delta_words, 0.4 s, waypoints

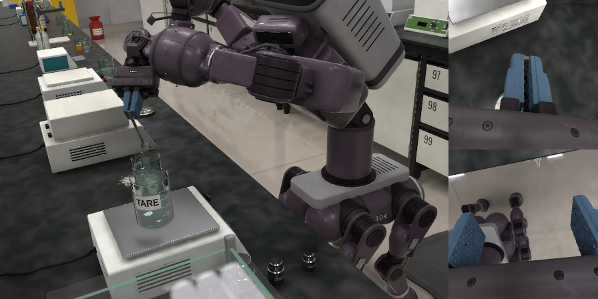R -183 349 1617, -17 98 -7, -42 0 91, 94. L -229 338 976, -10 65 -75, -99 -1 13, 5. Camera 574, -3 42 91, 100 7 0

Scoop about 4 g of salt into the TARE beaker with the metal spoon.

R right 0 L right 1 down 45 away 22 tipnear 9 tipleft 1 close 5
